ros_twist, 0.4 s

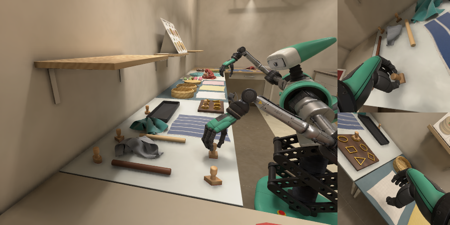R 579 -368 193, 1 0 -100, 84 54 1, 47, tips 15 16 125, 21 78 125, 4 78 125, -12 78 122, -28 80 109. L 423 565 50, -1 0 -100, -84 -54 1, 22, tips 15 -28 124, 21 -65 125, 4 -65 125, -12 -66 122, -28 -70 110. Base. Camera 279 1215 406, 44 -83 -33, -88 -47 0

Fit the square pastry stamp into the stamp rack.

right_twist: {linear: {x: 0.000, y: 0.000, z: 0.000}, angular: {x: 0.00, y: 0.00, z: 0.00}}
right_gripper: {position: 0.047}
right_thumb: {thumb_x: 0.000, thumb_y: 0.000, thumb_z: 0.000}
right_index: {index_x: 0.000, index_y: 0.000, index_z: 0.000}
right_middle: {middle_x: 0.000, middle_y: 0.000, middle_z: 0.000}
right_ring: {ring_x: 0.000, ring_y: 0.000, ring_z: 0.000}
right_little: {little_x: 0.000, little_y: 0.000, little_z: 0.000}
left_twist: {linear: {x: 0.000, y: 0.000, z: 0.000}, angular: {x: 0.00, y: 0.00, z: 0.00}}
left_gripper: {position: 0.001}
left_thumb: {thumb_x: 0.001, thumb_y: -0.016, thumb_z: -0.005}
left_index: {index_x: 0.000, index_y: 0.011, index_z: -0.003}
left_middle: {middle_x: 0.000, middle_y: 0.004, middle_z: -0.001}
left_ring: {ring_x: 0.000, ring_y: 0.017, ring_z: 0.000}
left_little: {little_x: 0.002, little_y: 0.016, little_z: -0.002}
cmd_vel: {linear: {x: 0.000, y: 0.000}, angular: {z: 0.000}}
